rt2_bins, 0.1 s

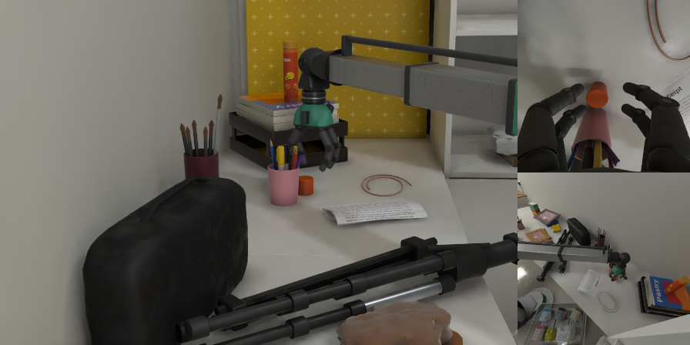R 652 -763 75, 1 6 -100, -90 43 1, 56, tips 19 -36 146, 18 36 147, -18 36 147, -18 -35 147. Camera 540 1089 592, 13 -95 -28, -99 -12 -3

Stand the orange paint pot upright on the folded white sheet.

0 133 131 128 130 127 122 142 128 128 128 128 128 128 128 128 128 128 128 128
